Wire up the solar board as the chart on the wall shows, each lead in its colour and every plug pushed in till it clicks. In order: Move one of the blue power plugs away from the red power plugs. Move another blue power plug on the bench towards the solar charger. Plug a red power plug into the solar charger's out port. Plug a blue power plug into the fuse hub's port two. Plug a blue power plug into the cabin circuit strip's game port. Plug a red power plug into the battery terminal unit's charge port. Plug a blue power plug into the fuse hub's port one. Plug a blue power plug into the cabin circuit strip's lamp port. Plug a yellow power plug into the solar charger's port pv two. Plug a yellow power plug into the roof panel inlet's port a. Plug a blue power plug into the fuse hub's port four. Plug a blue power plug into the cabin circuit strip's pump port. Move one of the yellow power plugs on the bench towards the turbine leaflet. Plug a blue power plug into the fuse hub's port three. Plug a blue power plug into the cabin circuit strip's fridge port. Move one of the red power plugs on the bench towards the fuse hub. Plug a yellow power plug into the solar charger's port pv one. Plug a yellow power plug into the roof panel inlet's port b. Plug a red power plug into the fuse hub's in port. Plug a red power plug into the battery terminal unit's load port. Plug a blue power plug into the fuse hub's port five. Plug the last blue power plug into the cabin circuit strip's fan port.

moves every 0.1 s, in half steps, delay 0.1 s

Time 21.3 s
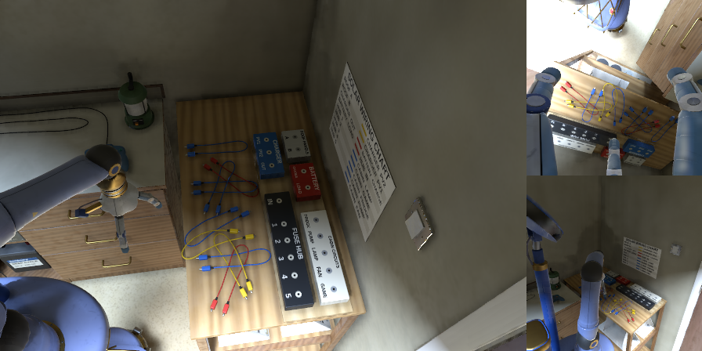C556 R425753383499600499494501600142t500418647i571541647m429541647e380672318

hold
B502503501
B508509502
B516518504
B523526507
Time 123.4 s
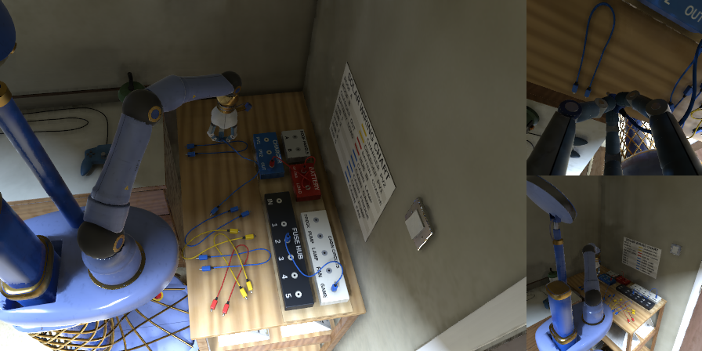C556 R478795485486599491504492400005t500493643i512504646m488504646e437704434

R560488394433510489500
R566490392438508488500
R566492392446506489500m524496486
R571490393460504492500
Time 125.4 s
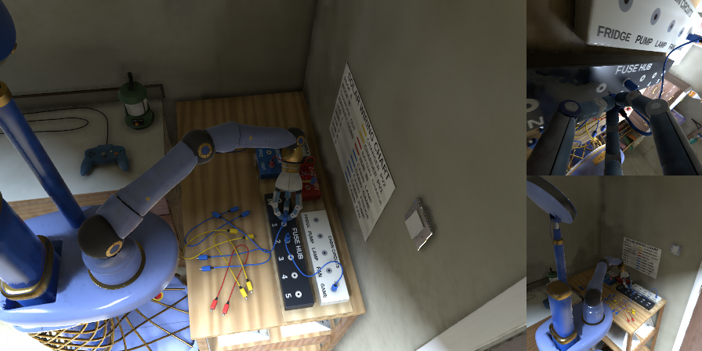C556 R532811421494572431490431428006t500492644i511503646m488504646e467737431

R500500500507500500500
R500500500512500499500t499500500
R499500498513500501500
R499502498514500502500
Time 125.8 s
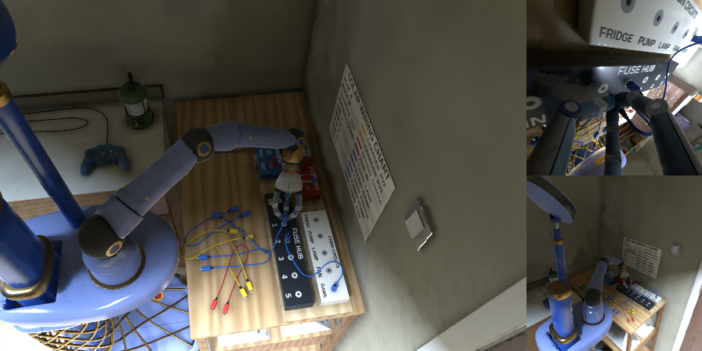C556 R532811421494576436490436424006t500492644i511503646m488504646e467734431

R502504499m525497485
R502508499
R500510500
R500510500
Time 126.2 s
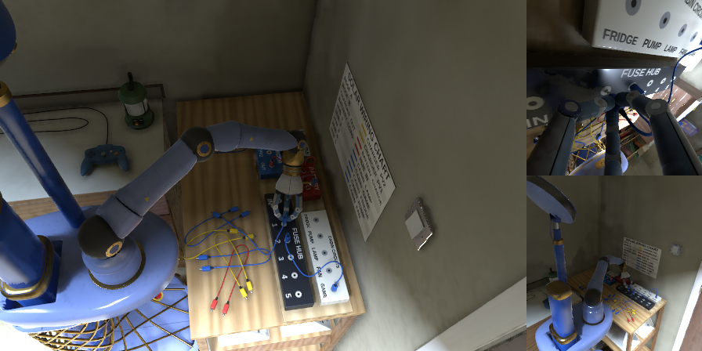C556 R532813421493579440490439421006t500492644i512503646m488504646e467732430

R500510500i474496484m526497485
R500510500
R500510500
R500512500
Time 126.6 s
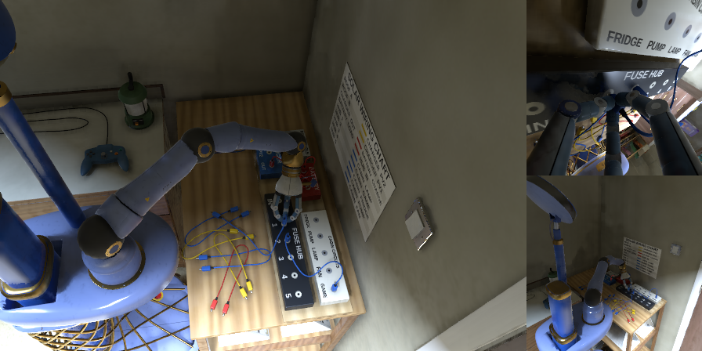C556 R532815421493579440490439421006t500492644i512504646m488505646e468733430

R500514500
R500514500m526495484
R500516500i473494483
R500516500m527495484
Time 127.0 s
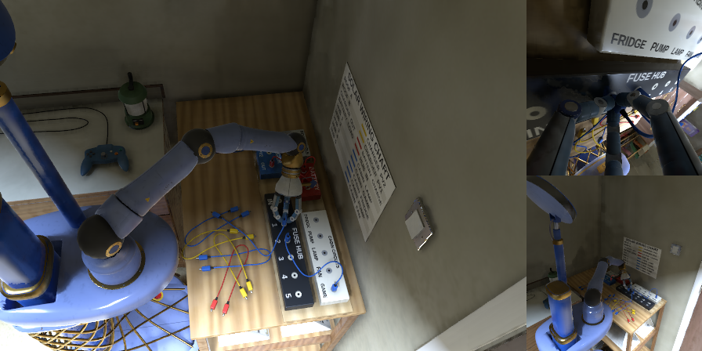C556 R532816421493579439490439421006t500492644i511505645m488505645e468735430

Rt499501500i473494483m527494483
Rt500510494i478489486m522488486
Rm523488486
hold
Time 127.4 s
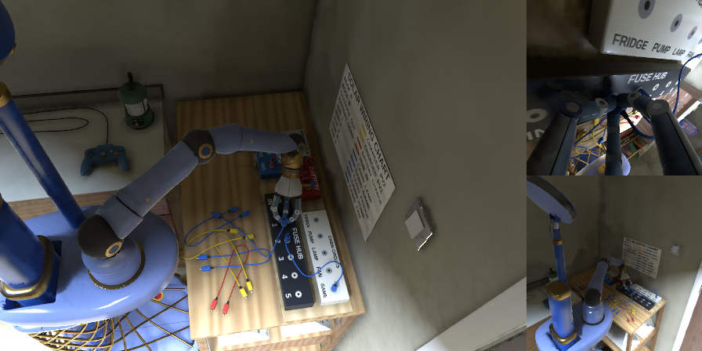C556 R532817421493579439490439421004t500496642i511504645m487505645e468735430

R502500499500500500500t500505497i477490485m524490485
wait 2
R501500502i477492485
R500500500i476492485m525492485
hold
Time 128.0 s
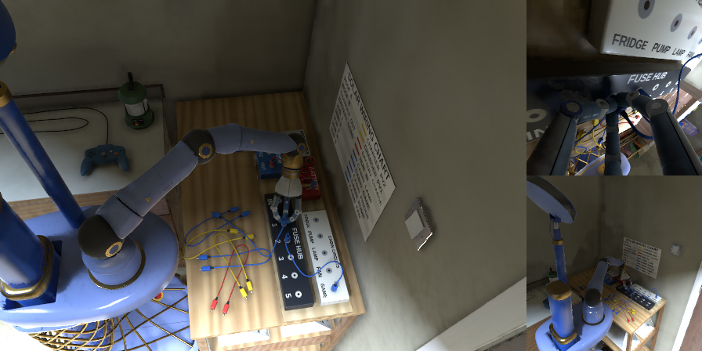C556 R532816421493579439490439421004t500496642i511503645m487504645e468735430

hold
Rt500504497i476493485
Rt500504498i477491486m524491486
R500504500t500502499i488497494m512496494
R500508500500498500500t500501500i499500500m500501500
R498498501503498500500t500499500i501501500m499501500
R498476501t500498501i501500500m499500500
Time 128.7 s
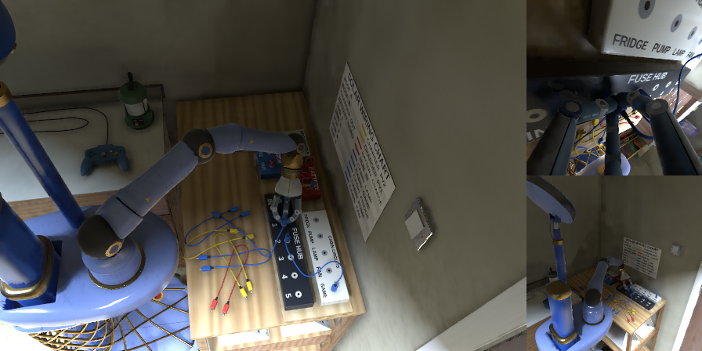C556 R532817421493579439491439421005t500496641i512504646m486505646e468734430

R495446503512500499500t500497500i501501499m499501499
R490424510530498498500t500496500i502502499m498502499
R485416513546492499500t500487502i508506500m493506500
R482418513553484502500t500480504i512509501m488509501
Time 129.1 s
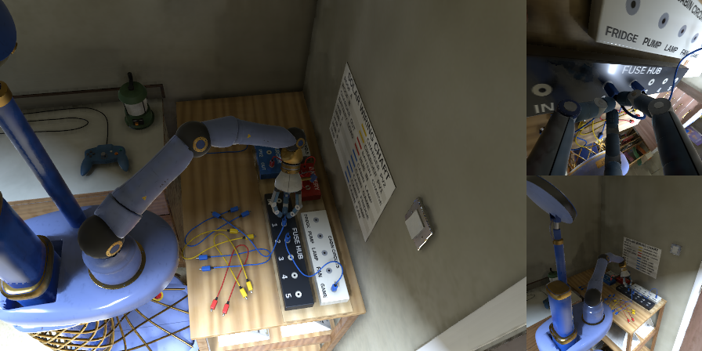C556 R530805423495588453492453412011t500491642i514505645m484506645e463715424

R469428515553476502500t500477503i515511501m485511501
R446438517548468503500t500479502i515511501m485510501
R423464515539460509500m490507500
R408496511528454519500t500493501
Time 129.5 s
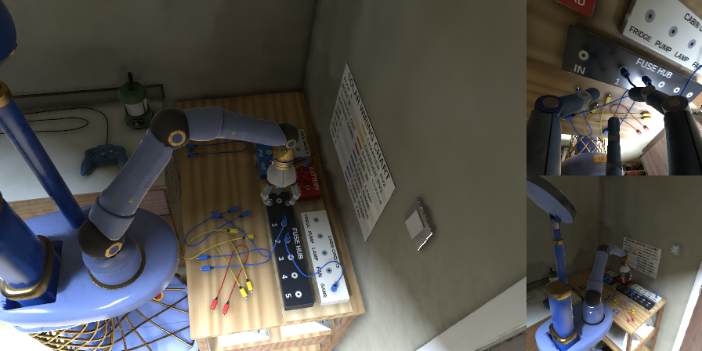C556 R523792427499599484509485402051t500467646i529516646m470517646e454696412

R410520508524454527500
R419530503528456532500
R428534499534460535500
R433536499538462537500i501500500
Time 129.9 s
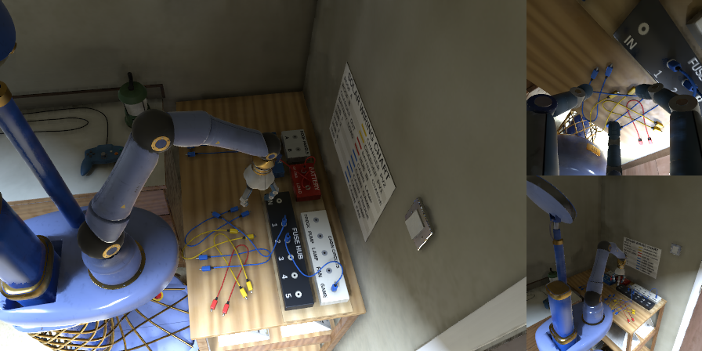C556 R502795429481598505545513412064t500460647i534520646m465520646e452687400

R433538499543464536500
R434542497544468535500
R434546497548470533500
R433554499548472530500
